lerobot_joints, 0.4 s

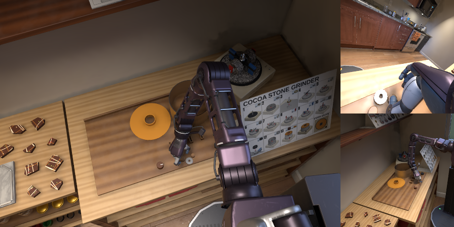R joints -11 106 -57 111 5 30 55, 211 -345 57, -17 19 -97, 64 77 4, 27, tips 13 12 91, 13 66 91, 5 37 62, -8 34 56, -18 33 50. Torso joints 701. Base. Camera 221 22 1156, 2 -47 -88, -99 8 -7
{"j1.pos": -10.6, "j2.pos": 105.5, "j3.pos": -57.3, "j4.pos": 110.9, "j5.pos": 5.4, "j6.pos": 30.2, "j7.pos": 54.6, "grip.pos": 33, "thumb_x.pos": 12.9, "thumb_y.pos": 12.3, "thumb_z.pos": 90.7, "index_x.pos": 13.1, "index_y.pos": 66.3, "index_z.pos": 91.2, "middle_x.pos": 4.9, "middle_y.pos": 36.6, "middle_z.pos": 62.2, "ring_x.pos": -8.2, "ring_y.pos": 33.7, "ring_z.pos": 55.7, "little_x.pos": -17.6, "little_y.pos": 32.8, "little_z.pos": 50.3, "t1.pos": 701.3, "forward.pos": 0.0, "left.pos": 0.0, "turn_left.pos": 0.0}

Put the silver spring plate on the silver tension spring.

{"j1.pos": -21.7, "j2.pos": 103.8, "j3.pos": -42.0, "j4.pos": 107.1, "j5.pos": -14.3, "j6.pos": 38.2, "j7.pos": 62.0, "grip.pos": 33, "thumb_x.pos": 12.8, "thumb_y.pos": 12.7, "thumb_z.pos": 90.7, "index_x.pos": 13.0, "index_y.pos": 65.8, "index_z.pos": 91.1, "middle_x.pos": 4.9, "middle_y.pos": 36.6, "middle_z.pos": 62.3, "ring_x.pos": -8.2, "ring_y.pos": 33.7, "ring_z.pos": 55.8, "little_x.pos": -17.4, "little_y.pos": 32.8, "little_z.pos": 50.4, "t1.pos": 701.3, "forward.pos": -0.2, "left.pos": 0.0, "turn_left.pos": 0.0}
